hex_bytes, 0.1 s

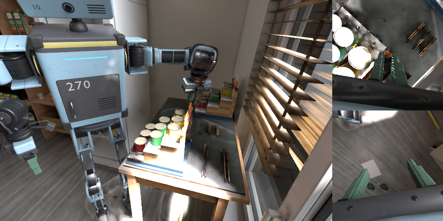R -460 443 423, 0 100 0, 69 0 -73, 77. L 123 308 678, -7 95 30, 97 -1 25, 15. Base. Camera 551, 1 46 89, 100 -2 0

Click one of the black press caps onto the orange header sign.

8008008008008008004D57FA7FF811800800800FF8800800800
